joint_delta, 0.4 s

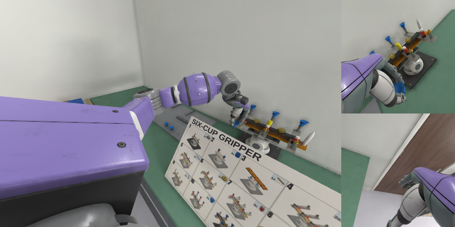R joints 45 110 21 98 103 -92 23, 380 -438 475, 0 0 -100, 98 -18 0, 96, tips 15 -12 123, 21 106 124, 4 106 125, -13 107 122. L joints 96 62 -58 93 66 -70 25, 594 327 201, 0 -1 -100, -100 6 0, 18, tips 15 -29 124, 24 -61 126, 6 -62 125, -10 -43 55. Torso joints 431. Base. Head 63 32. Camera 127 80 516, 39 76 -52, 89 -45 0

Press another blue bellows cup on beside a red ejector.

R501499500501500500500500t500500500 L574325484380430431545485t503481494i498512496m500508496r500500500 B500500500 E499500
